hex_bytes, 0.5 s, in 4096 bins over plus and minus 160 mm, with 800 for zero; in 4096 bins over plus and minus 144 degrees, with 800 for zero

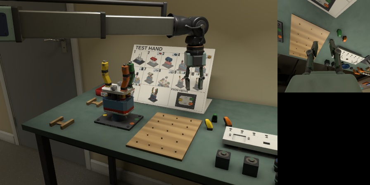R 212 300 877, 3 100 -2, 100 -3 2, 37. Base. Camera 456, -1 35 94, 100 2 0

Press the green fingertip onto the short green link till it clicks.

7C8B3BB7E8168088D09D6800800800
